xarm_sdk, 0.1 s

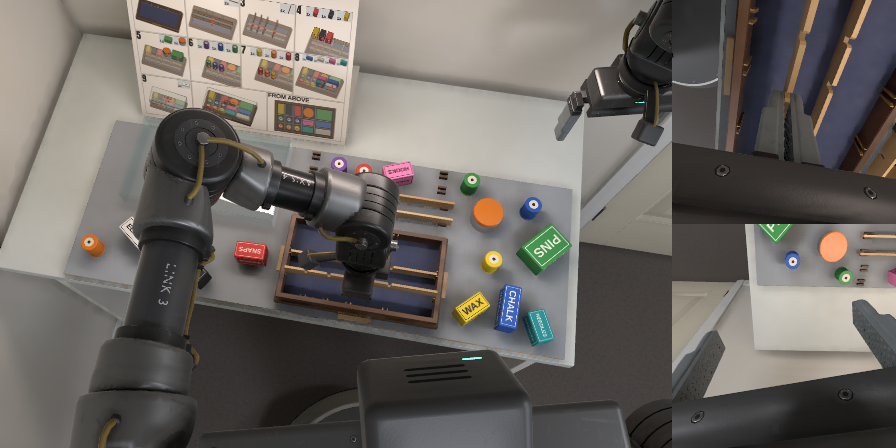R 514 -346 332, 0 0 -100, 0 100 0, 110. L 392 6 71, 0 0 -100, 97 -25 0, 3. Base. Camera 103 57 1113, 35 -2 -93, -8 -100 -1
right.set_servo_cartesian([513.8, -345.7, 332.1, 180.0, -0.1, 180.0])
right.set_gripper_position(850)
left.set_servo_cartesian([391.8, 5.6, 70.6, 179.9, -0.2, 75.6])
left.set_gripper_position(25)
base.move(0.0, 0.0, 0.0)

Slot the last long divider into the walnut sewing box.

right.set_servo_cartesian([513.7, -345.8, 332.0, 180.0, -0.1, 180.0])
left.set_servo_cartesian([391.6, 6.5, 66.4, 179.9, -0.1, 75.5])
left.set_gripper_position(1)
base.move(-0.1, 0.0, 0.0)
